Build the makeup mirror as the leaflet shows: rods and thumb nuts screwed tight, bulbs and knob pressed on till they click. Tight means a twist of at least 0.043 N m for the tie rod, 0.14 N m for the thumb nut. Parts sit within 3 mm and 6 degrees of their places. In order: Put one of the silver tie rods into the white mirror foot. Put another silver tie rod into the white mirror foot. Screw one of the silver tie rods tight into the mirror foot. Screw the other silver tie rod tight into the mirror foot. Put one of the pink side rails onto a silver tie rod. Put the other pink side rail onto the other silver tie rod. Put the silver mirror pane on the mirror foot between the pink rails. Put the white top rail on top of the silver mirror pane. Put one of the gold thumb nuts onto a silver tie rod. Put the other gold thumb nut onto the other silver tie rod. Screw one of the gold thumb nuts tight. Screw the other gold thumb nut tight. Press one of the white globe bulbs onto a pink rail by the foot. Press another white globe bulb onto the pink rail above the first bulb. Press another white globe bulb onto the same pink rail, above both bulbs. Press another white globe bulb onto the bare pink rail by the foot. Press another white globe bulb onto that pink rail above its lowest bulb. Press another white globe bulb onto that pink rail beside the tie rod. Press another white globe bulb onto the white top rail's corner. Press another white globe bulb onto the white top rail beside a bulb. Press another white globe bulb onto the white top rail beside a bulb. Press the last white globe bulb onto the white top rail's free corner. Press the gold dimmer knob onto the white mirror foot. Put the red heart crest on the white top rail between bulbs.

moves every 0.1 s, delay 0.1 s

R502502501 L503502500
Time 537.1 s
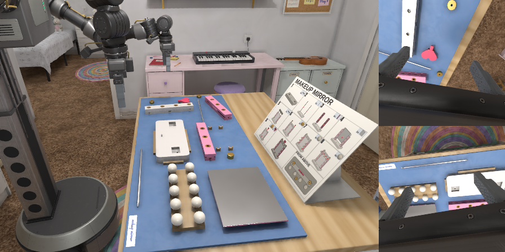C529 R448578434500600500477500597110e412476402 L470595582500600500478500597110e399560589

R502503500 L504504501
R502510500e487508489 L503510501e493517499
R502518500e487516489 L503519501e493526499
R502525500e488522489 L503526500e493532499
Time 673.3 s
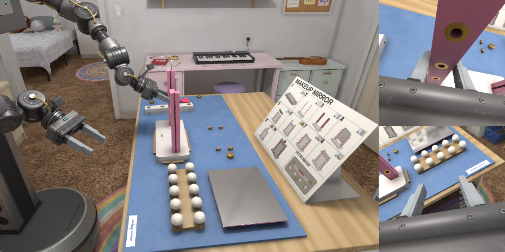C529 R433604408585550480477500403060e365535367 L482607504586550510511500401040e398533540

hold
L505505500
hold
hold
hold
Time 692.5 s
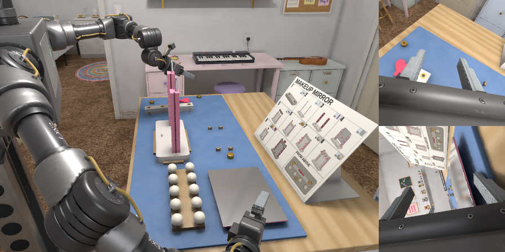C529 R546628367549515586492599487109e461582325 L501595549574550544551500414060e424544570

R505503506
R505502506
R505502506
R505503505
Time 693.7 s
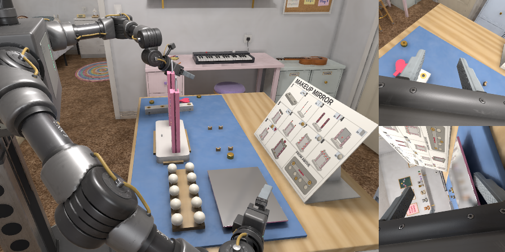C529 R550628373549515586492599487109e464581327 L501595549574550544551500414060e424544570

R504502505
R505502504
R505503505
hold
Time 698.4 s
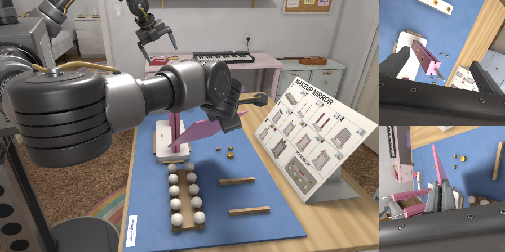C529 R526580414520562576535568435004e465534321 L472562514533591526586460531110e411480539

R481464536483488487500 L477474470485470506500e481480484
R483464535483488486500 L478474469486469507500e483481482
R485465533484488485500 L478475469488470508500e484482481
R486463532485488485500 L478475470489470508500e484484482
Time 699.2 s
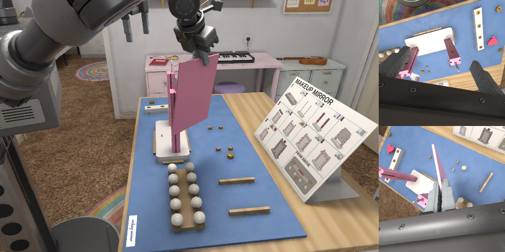C529 R511548441530582548576510436004e472498351 L453540490502600506530494595110e402469526

R492446530497477496500 L495493492496491503500e491495500
R493446531499475498500
R494450537500475499500
R494455544501476500500
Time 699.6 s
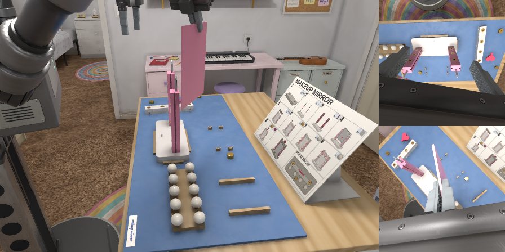C529 R507526454520584551593500463004e467485364 L449536486497600500514500599110e400467525

R492465552501476500500
R490476556501477500500 L501501501
R480492552500480499500
R471505543500485499500
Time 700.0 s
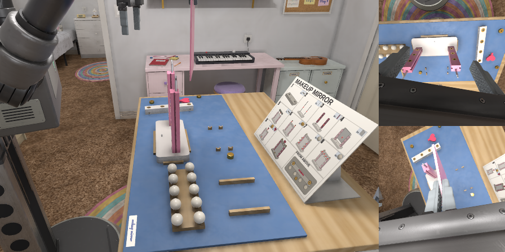C529 R502511474501583555600501497004e465477387 L449536486497600500515501599110e400467525

R465512524501491500500
R467513506
R475512496 L502501498
R483513496
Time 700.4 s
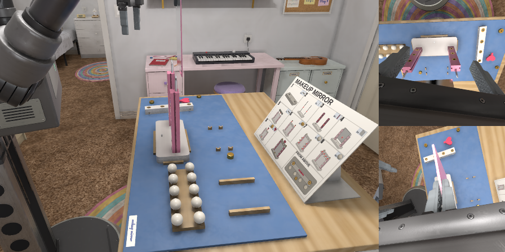C529 R489514486494583555599500512004e466479392 L449536487497600500515501599110e400467525

R491515499
R496515501
R500510501
hold
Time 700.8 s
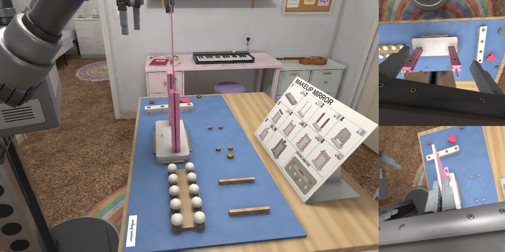C529 R483519485494583556599500511004e469481388 L450536486497600500515501599110e400467525

R501501499499499500500
hold
R501501501500500500500
hold
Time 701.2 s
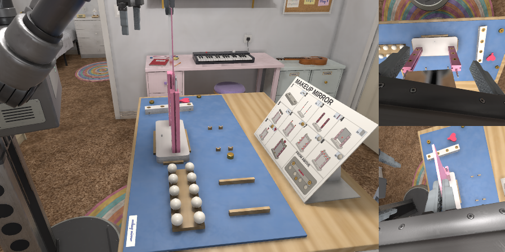C529 R483520485493583555599500512004e469481388 L450536486497600500515501599110e400467525

hold
R502503500
R502505500
R502506501
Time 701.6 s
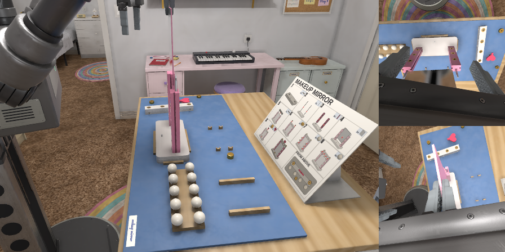C529 R483521485493583555599500512004e469482388 L450536486497600500515501599110e400467525

R502506502
R501506502
R501506502
R501505502
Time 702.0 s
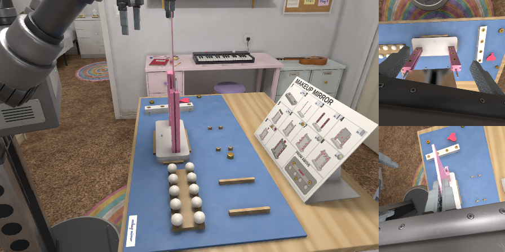C529 R483523486493583555599500512004e470483388 L450536486497600500515501599110e400467525

R501504502
R501505501
R501505500500501500500
R502505500
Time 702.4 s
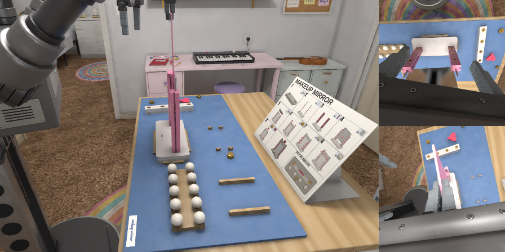C529 R483525486493583555599500512004e471484388 L450536486497600500515501599110e400467525

R502505499501500501500
R502506498
R502506498
R502505499501500500500
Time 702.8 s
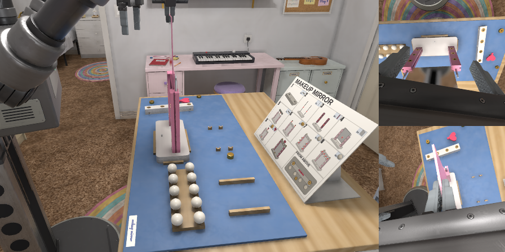C529 R483527486493583556599500511004e472485386 L450536486497600500515501599110e400467525

R501505499
hold
hold
hold
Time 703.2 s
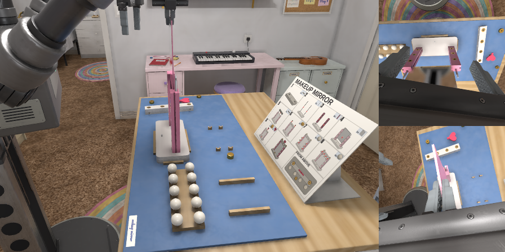C529 R483528485493582557599500511004e473487385 L450536486497600500515501599110e400467525

R502511499
R502522499501500500500
R502530498e508511487
R502533497501500501500e507511488
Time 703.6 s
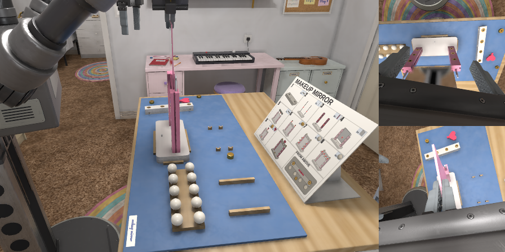C529 R483532485494582557599500511004e475489384 L449536486497600500515501599110e400467525

R502538498
R501541500
R501542501
R501542501
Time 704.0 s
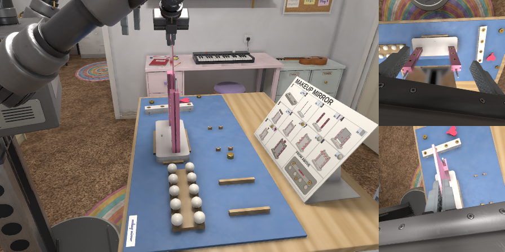C529 R483547484493581558599500511004e480496381 L450536486497600500515501599110e400467525

R501544500
R500545500
R500545500e509518500
R501543500e507515501
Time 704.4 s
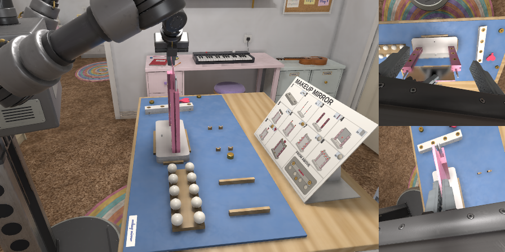C529 R483565484493581558599500511004e486506382 L450536486497600500515501599110e400467525

R501537500
R500528500
R500516500
hold
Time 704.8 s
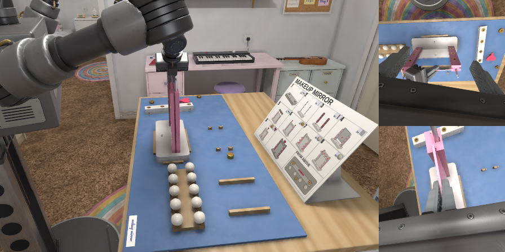C529 R483580484493581558599500511004e489514383 L450536486497600500515501599110e400467525

hold
hold
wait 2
R501502500
R501504500
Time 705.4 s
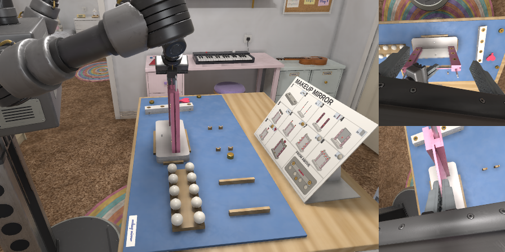C529 R483582484493581558599500511004e489515383 L450536486497600500515501599110e400467525

R502505500
R502505500
hold
hold
R501503500500500500526 L504511508500500500465
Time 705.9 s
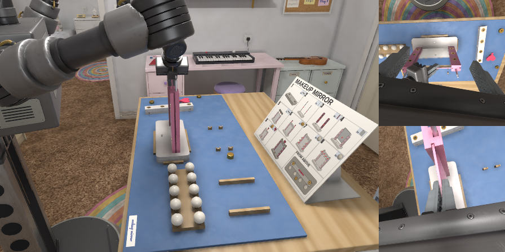C529 R483583484493581558599500511004e490516383 L450536486497600500515501599110e400467525

L508523517
R502502501 L511537527
R503500501 L513547533500499499500
R503490501 L514553536500498496500e509521540
